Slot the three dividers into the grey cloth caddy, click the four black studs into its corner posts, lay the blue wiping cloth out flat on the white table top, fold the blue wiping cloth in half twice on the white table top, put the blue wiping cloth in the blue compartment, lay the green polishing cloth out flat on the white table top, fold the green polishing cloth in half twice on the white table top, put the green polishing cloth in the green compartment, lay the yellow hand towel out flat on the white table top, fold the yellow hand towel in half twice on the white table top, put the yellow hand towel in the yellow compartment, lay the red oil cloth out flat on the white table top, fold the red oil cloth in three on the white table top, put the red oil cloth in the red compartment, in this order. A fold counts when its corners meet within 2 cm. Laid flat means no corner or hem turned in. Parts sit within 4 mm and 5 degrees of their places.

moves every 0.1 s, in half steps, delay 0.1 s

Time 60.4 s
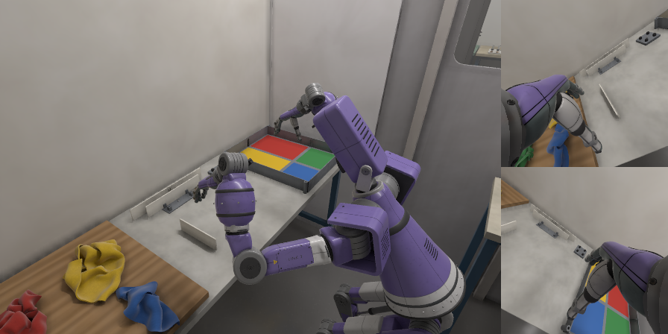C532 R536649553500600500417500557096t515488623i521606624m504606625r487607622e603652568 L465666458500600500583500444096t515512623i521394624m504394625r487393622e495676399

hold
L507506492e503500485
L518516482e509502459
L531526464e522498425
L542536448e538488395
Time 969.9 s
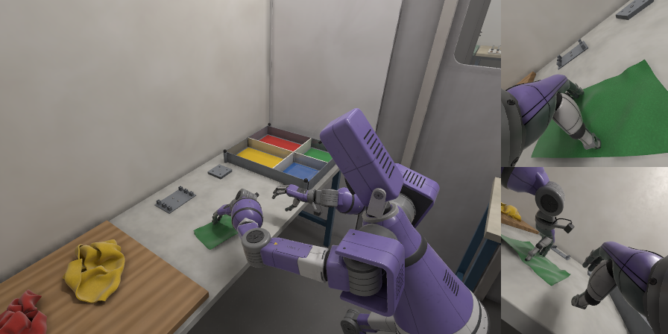C532 R529718523442577529432436534065t515507624i521587626m504587625r487588622e644719518 L470738510498600501584502446096t516507623i521394624m504393625r487393622e502683422

L513506493500532498500
L512504491500532498500e486496472
L512504491500530498500
L512504491500530498500
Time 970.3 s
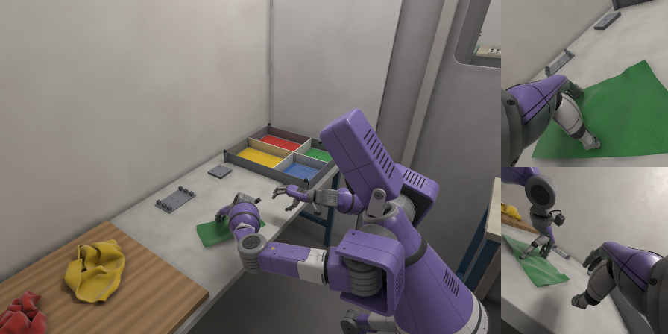C532 R529718523442577529432436534065t515507624i521587626m504587625r487588621e644719518 L472738509498600501569502428096t516508623i521394624m504394625r487393622e499683416

L512504491500532498500m500501501
L510504492500532498500
L513502493500532498500
L513504493498532500500
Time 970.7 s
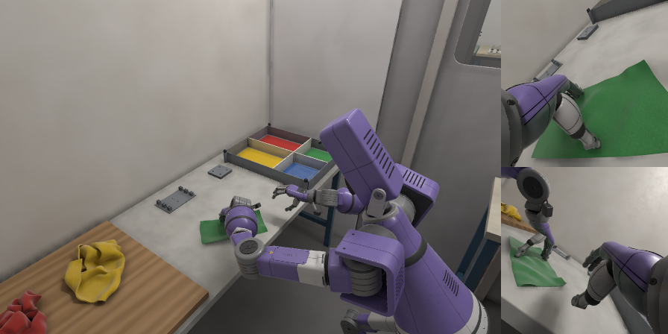C532 R529718523442577529432436534065t515507624i521587626m504587625r487588621e644719518 L475738507499600501550502414096t516508623i521394624m504393625r487393622e497683412

L513504493498532500500t500502501
L512504491500532498500t500503500
L512504491500530498500t499504499
L513504493498530498500
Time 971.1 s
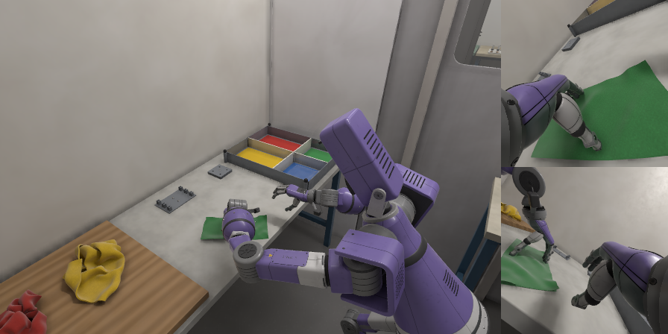C532 R529718523442577529432436534065t515507624i521587626m504587625r487588621e644719518 L477738506499600502529502404096t516510623i521394624m504394626r487393622e496684409

L513506493498532498500t499503499
L514506491500532498500t500501500e499500496
L514504491500532498500
L512504491498530500500
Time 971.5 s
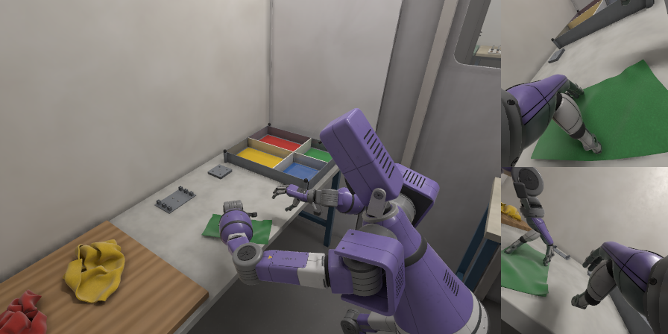C532 R529718523442577529432436534065t515507624i521587626m504587625r487588621e644719518 L480738504499600502506502400096t515513622i521394624m504394625r487393622e496684407

L511504493498530500500
L513504493498532498500
L513504493498532498500
L513504493498532498500
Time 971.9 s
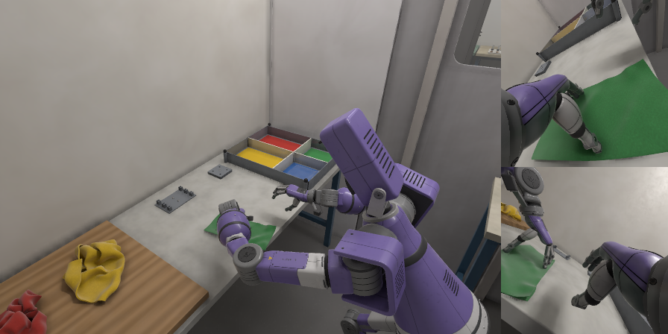C532 R529718523442577529432436534065t515507624i521587626m504587625r487588621e644719518 L483738503500600502483502401096t515512623i521394624m504394625r487393622e496685408

L513504493498528498500
L511504493498520500500
L507504494498514500500
hold
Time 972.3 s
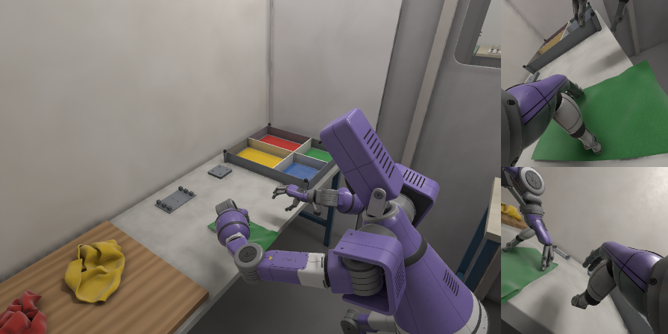C532 R529718523442577529432436534065t515507624i521587626m504587625r487588621e644719518 L485738502500600502466502406096t515512623i521394624m504394625r487393622e497686410

hold
L500504500
Lm501501500
L502504500
L505504497
L505504495t500499500
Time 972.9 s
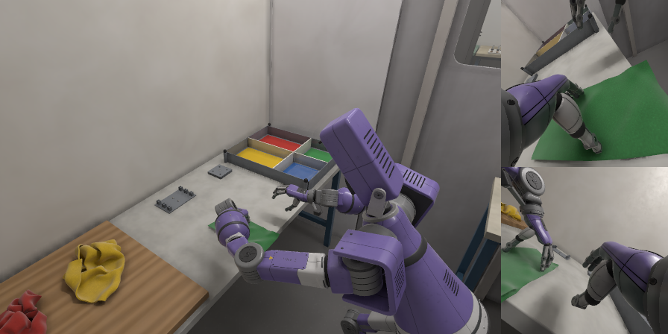C532 R529718523442577529432436534065t515507624i521587626m504587625r487588621e644719518 L485738502500600502465502407096t515513623i521394624m504394625r487393622e497687410

L503504495
hold
hold
hold
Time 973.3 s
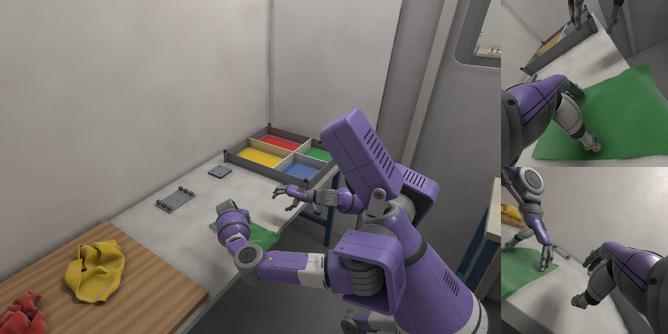C532 R529718523442577529432436534065t515507624i521587626m504587625r487588622e644719518 L486738501500600502464502407096t515512623i521394624m504393625r487393622e497687409

Lt501499500m500502501
Lt501498500
hold
Lt500499501
Lt500501500
Lt499502500
hold
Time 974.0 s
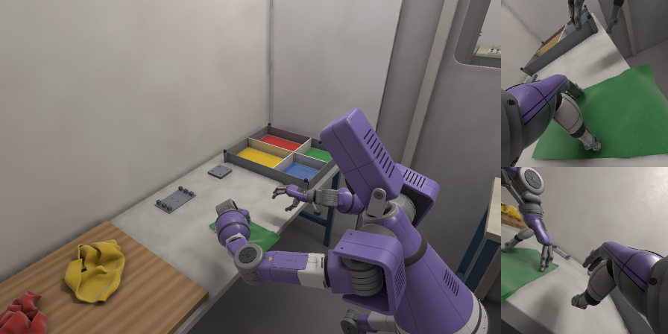C532 R529718523442577529432436534065t515507624i521587626m504587625r487588621e644719518 L486738501500600502464502407096t516511623i521394624m504394625r487393622e497687409

hold
hold
hold
L500492498
R498500500 L500478500m500502500
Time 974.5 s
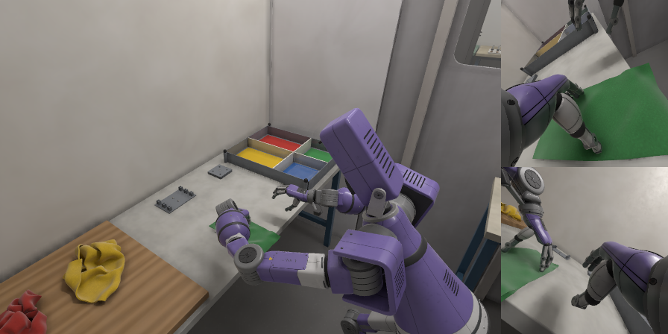C532 R529718523442577529432436534065t515507624i521587626m504587625r487588621e644719518 L486738501500600502464502407096t515513623i521394624m504394625r487393622e497687409

R498500498 L500462500m500501500
R497502497 L499456496500498500500t500498501i500501501r500501500
R495500495 L499462488502488500500e485478471
R494500493 L500472482506478501500t500497501i500502501m500501500r500503500
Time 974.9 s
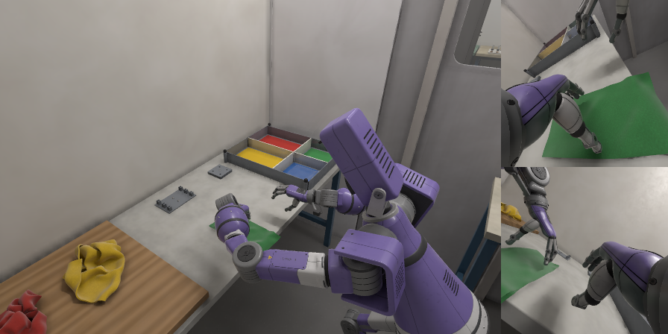C532 R528718522443577529432436534065t515507624i521587626m504587625r487588621e643720518 L486730501500600502466502406096t515512623i521395625m504395626r487394622e496684408

R494500493 L502482473510472500500
R494500493 L504482470512470499500t500498501i500503501m500502500
R494502493500498500500 L501484469510468500500m500502500r500502500
R494500493e494496501 L501484469510470500500t500497500i500503500
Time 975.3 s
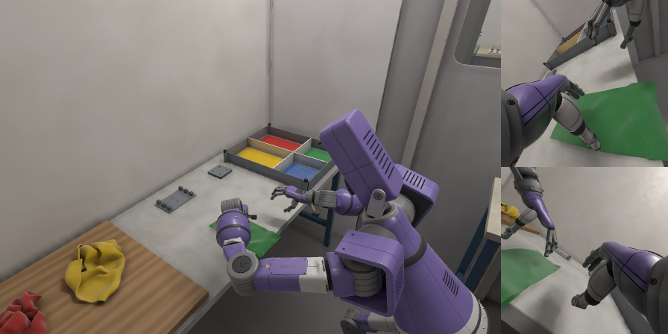C532 R527718521442577529432436534065t515507624i521587626m504587625r487588621e641721517 L486725495498600509487509401096t515509624i521398625m504397626r487396622e493681396

R494500493 L502486471510470498500t500497501i500502501r500503500
R494502491 L502488473510470498500t500493502i500504501m500502500r500503500
R492502490 L503488475510470500500t500498500i500502500m500503500
R491500488 L505486476510470500500t500496501i500502500m500501500r500503500
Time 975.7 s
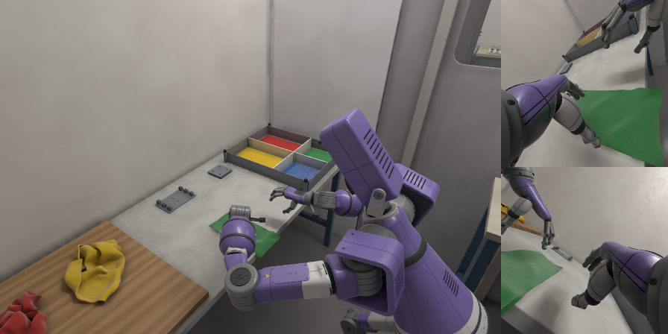C532 R526718519442577528431436534065t515507624i521587626m504587625r487588621e640721517 L487722489496599516510516402089t515504625i521402626m504399626r487400622e492680384

R491500488500498500500 L507488476510468500500t500503499i500498499m500501500r500501500
R490502484 L507492478510470500500t500499499i500502499m500504500r500503500
R486504483500498502500 L508494482517476504500t500499499e506514470
R482504482503496505500 L509498486523482509500t500497500i500504500m500504500r500504500
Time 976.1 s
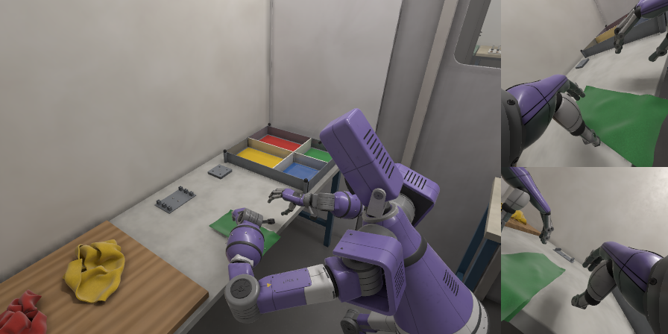C532 R523718516442576528431435533065t515507624i521587626m504587625r487588621e637723516 L488720484491597523531525408085t515503625i521403625m504402626r487402622e493682377

R481504480503496505500 L511500487525484511500t500499500i500501500m500501500
R481502478503496505500 L514502489525486513500t500494501i500504501m500502500r500504500
R478504474502494508500 L514504489526486515500t500497500i500503500m500504500
R477504470502494508500 L514506491526488515500m500501500r500504500
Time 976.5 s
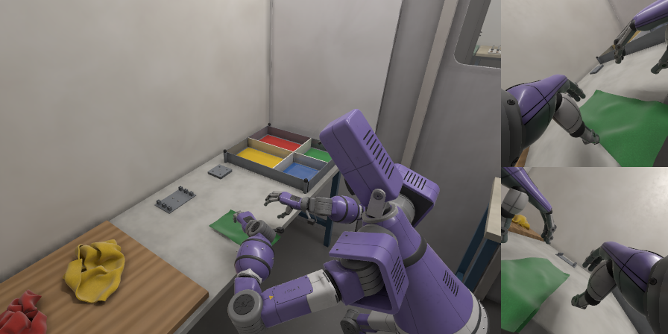C532 R519719511438573528433432529065t515507624i521587626m504587625r487588621e633727513 L490719482479590539538545419078t515499625i521407626m504405626r487407622e495689370

R477504470504496507500e483514481 L514508491526488515500t500502499i500500499m500501500r500501500
R477504470504496507500 L514508489526486515500t500498500i500503500m500505500r500503500
R482506473504494507500 L514508489528486514500t500497500m500505500
R488510474504494507500 L518512488528488514500t500496500i500504500m500505500r500503500
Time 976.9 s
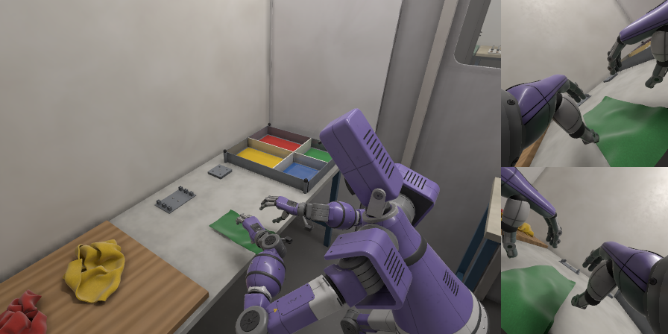C532 R514720505433569527436427525065t515507624i521587626m504587625r487588621e630730508 L493720480465577553540563434074t515498625i521410625m504409626r487410622e501700365

R499514469505496511500 L525516484526490515500t500497500
R511520465506498519500 L532522478526492517500t500499500e544550478
R533530462508500525500 L542530470527496519500t500494500i500504500m500503499
R547534463508500529500 L550536466525498519500t500501500i500500501m500501500
